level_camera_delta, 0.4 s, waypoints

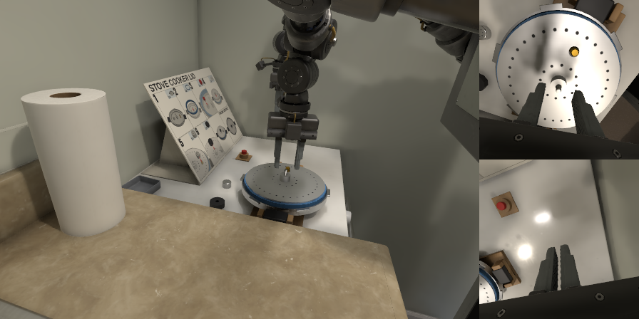R 144 231 917, 0 100 0, 38 0 92, 6. L 128 285 593, 0 100 0, 100 0 -9, 38. Base. Camera 391, 2 43 90, 100 -4 0

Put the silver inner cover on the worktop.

R500500500500500500502 L499534500500531500500 B500500500
